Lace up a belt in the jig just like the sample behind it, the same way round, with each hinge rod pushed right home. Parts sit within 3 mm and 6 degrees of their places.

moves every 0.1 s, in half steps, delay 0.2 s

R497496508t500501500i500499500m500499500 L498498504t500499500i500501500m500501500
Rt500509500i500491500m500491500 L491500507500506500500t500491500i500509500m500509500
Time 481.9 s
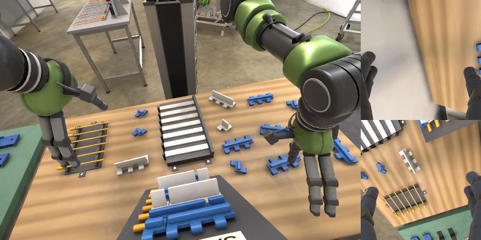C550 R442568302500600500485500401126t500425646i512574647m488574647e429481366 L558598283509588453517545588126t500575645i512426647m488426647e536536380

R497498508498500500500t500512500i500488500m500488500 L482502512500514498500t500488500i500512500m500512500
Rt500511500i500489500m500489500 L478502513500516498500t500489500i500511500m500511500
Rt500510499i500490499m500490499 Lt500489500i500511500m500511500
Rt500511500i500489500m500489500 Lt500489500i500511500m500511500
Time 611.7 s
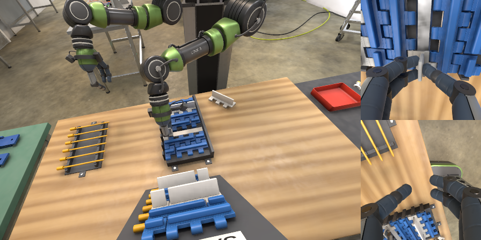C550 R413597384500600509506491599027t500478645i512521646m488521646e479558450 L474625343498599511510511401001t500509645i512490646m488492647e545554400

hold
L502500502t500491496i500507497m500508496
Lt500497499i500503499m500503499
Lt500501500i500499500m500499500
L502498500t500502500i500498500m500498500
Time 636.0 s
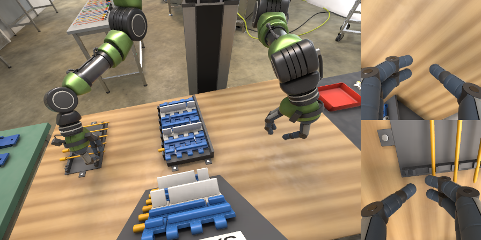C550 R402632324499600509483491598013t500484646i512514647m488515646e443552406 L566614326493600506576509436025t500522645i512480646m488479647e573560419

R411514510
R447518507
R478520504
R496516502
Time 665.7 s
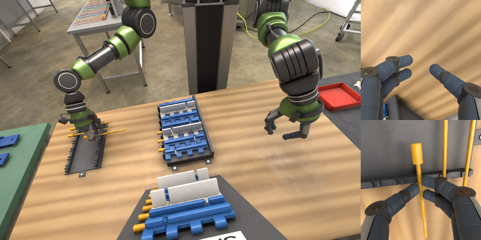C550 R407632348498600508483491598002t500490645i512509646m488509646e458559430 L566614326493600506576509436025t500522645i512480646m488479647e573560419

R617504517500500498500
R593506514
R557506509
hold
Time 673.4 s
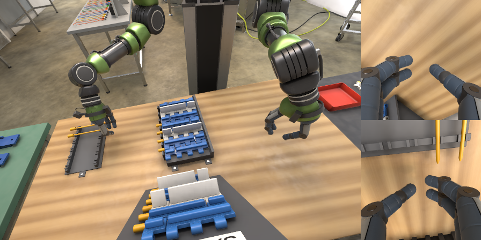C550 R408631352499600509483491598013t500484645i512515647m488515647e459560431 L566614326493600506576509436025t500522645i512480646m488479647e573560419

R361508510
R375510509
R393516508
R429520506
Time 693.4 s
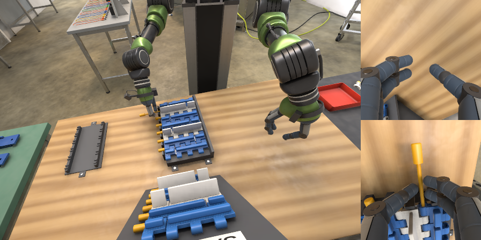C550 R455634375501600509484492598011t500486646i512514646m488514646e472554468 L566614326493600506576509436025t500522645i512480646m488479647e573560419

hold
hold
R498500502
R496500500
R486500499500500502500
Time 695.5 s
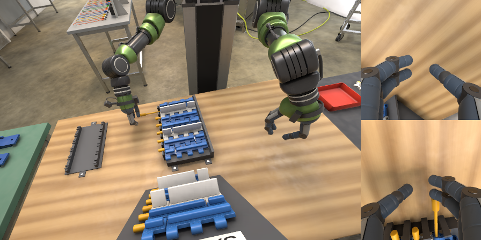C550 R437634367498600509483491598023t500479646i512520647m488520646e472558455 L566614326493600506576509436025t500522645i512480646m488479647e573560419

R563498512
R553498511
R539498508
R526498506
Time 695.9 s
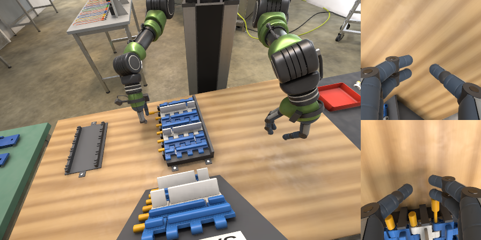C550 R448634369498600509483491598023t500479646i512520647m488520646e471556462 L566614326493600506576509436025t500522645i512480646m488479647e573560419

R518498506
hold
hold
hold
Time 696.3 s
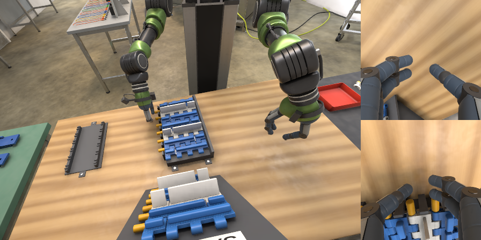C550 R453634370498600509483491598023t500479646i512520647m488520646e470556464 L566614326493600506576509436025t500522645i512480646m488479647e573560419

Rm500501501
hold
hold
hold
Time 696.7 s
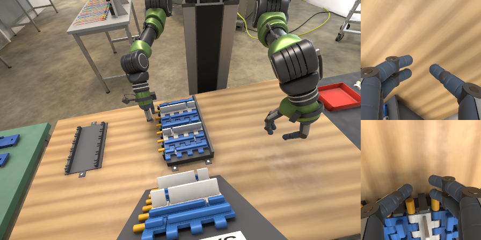C550 R453634370498600508483491598024t500479646i512520647m488520647e470556464 L566614326493600506576509436025t500522645i512480646m488479647e573560419

R494498501t500492500i500508500m500509500
R486492499t500483500i500517500m500520499
R484470499t500483500i500517500m500524499
R486440499m500515499
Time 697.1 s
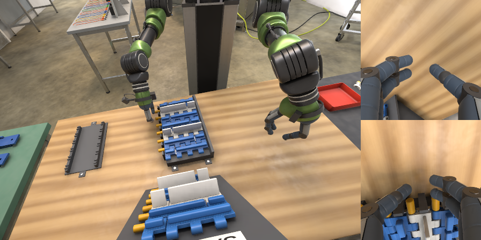C550 R452634370499600509483491598038t500472646i512526647m488527647e470556464 L566614326493600506576509436025t500522645i512480646m488479647e573560419

R488408503m500503500
R481386506
R463380509m500497500
R443386513m500498500
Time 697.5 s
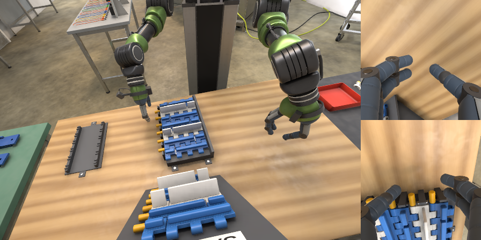C550 R450624369498600508483492598061t500461646i512537647m488541646e471556464 L566614326493600506576509436025t500522645i512480646m488479647e573560419

R416418515
R398450517
R400478517
R414492514
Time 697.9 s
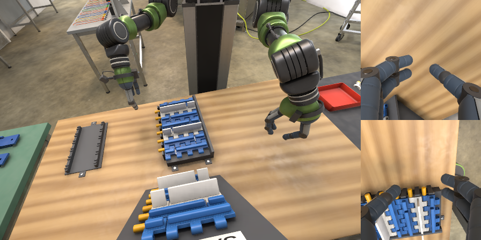C550 R439607371499600508483492598060t500461646i512538647m488538646e476556461 L566614326493600506576509436025t500522645i512480646m488479647e573560419

R445498511
hold
hold
hold
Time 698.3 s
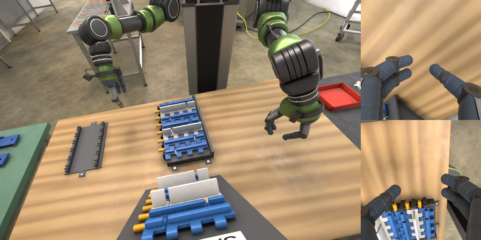C550 R428606373499600508483492598060t500461646i512538647m488538646e477558455 L566614326493600506576509436025t500522645i512480646m488479647e573560419

hold
hold
hold
hold
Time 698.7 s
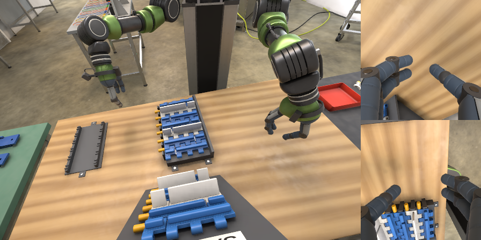C550 R427606373498600509483491598060t500461646i512538647m488538646e476558455 L566614326493600506576509436025t500522645i512480646m488479647e573560419

hold
hold
hold
hold
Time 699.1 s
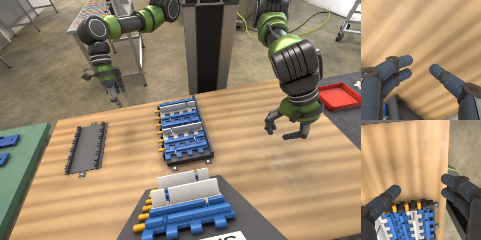C550 R427606373498600509483491598060t500461646i512538647m488538646e476558455 L566614326493600506576509436025t500522645i512480646m488479647e573560419

hold
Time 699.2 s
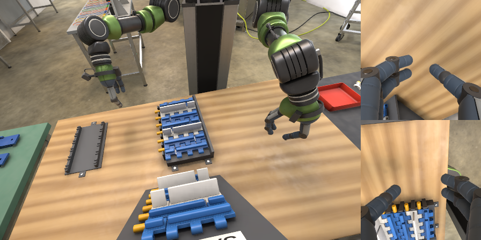C550 R427606373498600509483491598060t500461646i512538647m488538646e476558455 L566614326493600506576509436025t500522645i512480646m488479647e573560419

hold
hold
R500498502
done
